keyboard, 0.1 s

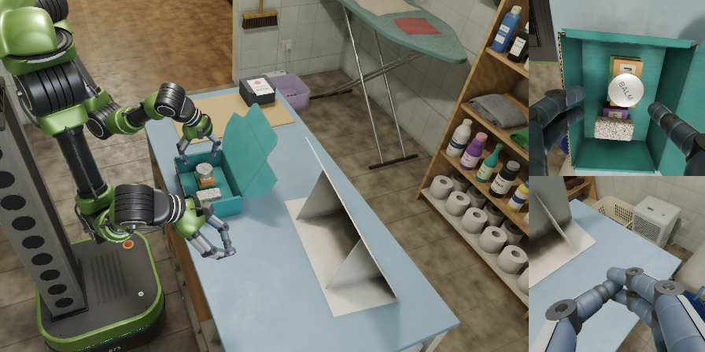R -37 782 573, 71 64 -28, -37 0 -93, 0, tips 0 -2 144, 12 -2 143, -12 -2 143. L -154 903 1024, 1 100 0, 94 -1 33, 66, tips 0 42 145, 12 -41 146, -12 -41 146. Base. Camera 1025, 4 69 72, 100 -6 0

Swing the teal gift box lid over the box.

-
